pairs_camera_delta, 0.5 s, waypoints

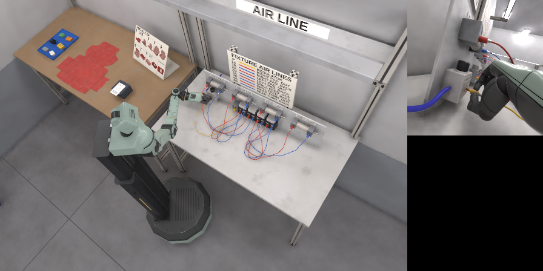R 49 -268 2334, 81 26 53, 54 5 -84, 0, tips 24 41 128, 25 67 131, 8 54 75, -13 52 67. Base. Camera 1925, -15 -49 -86

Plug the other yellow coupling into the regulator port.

position x=+2 y=-2 z=+1 rotation rx=+0.0 ry=-0.1 rz=+0.0 grip=-1 thumb thumb_x=+1 thumb_y=+6 thumb_z=-2 index index_x=+1 index_y=-5 index_z=-3 middle middle_x=+0 middle_y=+0 middle_z=+0 ring ring_x=+0 ring_y=+0 ring_z=+0 | base forward=+0 left=+0 turn_left=+0.0
